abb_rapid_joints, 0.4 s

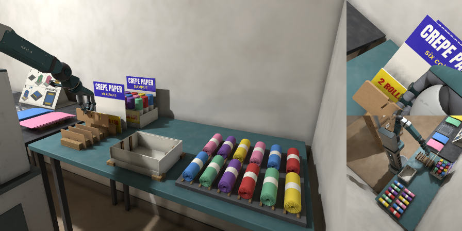R joints 87 11 112 19 4, 103 -540 114, 5 -3 -100, -2 -100 3, 0, tips 15 39 123, 20 52 125, 5 53 125. Torso joints 480. Base. Camera -722 171 432, 43 -84 -32, -89 -45 0
MoveAbsJ [87.3,10.8,111.6,18.5,4.4], vmax, fine, tool0;
g_MoveTo 0.0;
Set_thumb [15.2,39.3,123.2];
Set_index [20.3,51.9,124.8];
Set_middle [4.7,52.7,124.7];
Set_torso [480.0];
Set_base [0.0,0.0,0.0];

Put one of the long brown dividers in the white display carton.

MoveAbsJ [87.3,5.6,114.4,21.0,4.5], vmax, fine, tool0;
g_MoveTo 0.3;
Set_thumb [17.1,54.3,117.3];
Set_index [19.8,41.3,120.1];
Set_middle [4.1,48.0,121.6];
Set_base [0.1,0.0,0.0];
